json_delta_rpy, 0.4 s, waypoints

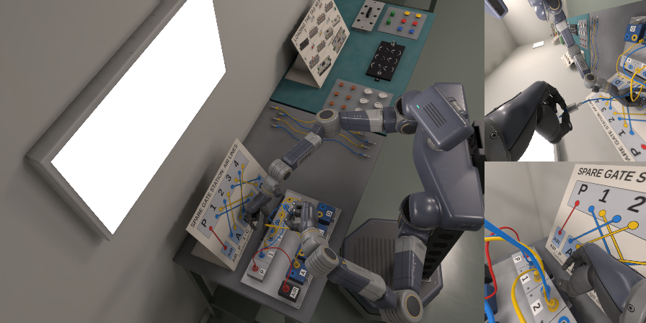R 613 185 93, -17 54 -82, 96 28 -1, 9, tips 15 30 124, 16 64 125, 7 44 74, -10 40 66, -21 39 60. L 488 276 419, 79 -44 -43, 47 88 -3, 0, tips 17 -36 106, 19 -55 108, 7 -45 62, -10 -43 55, -22 -42 51. Base. Camera 416 885 1633, 16 -53 -83, -98 -14 -11

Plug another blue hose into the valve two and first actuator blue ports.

{"right": {"position": {"x": -0.1, "y": -0.1, "z": 0.1}, "thumb": {"thumb_x": -0.6, "thumb_y": -0.1, "thumb_z": -0.2}, "index": {"index_x": -0.1, "index_y": -0.2, "index_z": -0.1}, "middle": {"middle_x": -0.4, "middle_y": 0.1, "middle_z": 0.0}, "ring": {"ring_x": 0.0, "ring_y": 0.0, "ring_z": 0.1}, "little": {"little_x": 0.2, "little_y": 0.0, "little_z": 0.1}}, "left": {"position": {"x": 1.7, "y": 3.0, "z": 0.8}, "rotation": {"roll": 0.0, "pitch": 0.0, "yaw": 0.1}, "thumb": {"thumb_x": 1.2, "thumb_y": -7.6, "thumb_z": -3.9}, "index": {"index_x": 0.9, "index_y": 7.1, "index_z": -4.1}, "middle": {"middle_x": 0.0, "middle_y": 0.0, "middle_z": 0.8}, "ring": {"ring_x": -0.1, "ring_y": -0.2, "ring_z": -0.2}, "little": {"little_x": 0.5, "little_y": 0.4, "little_z": 0.7}}}
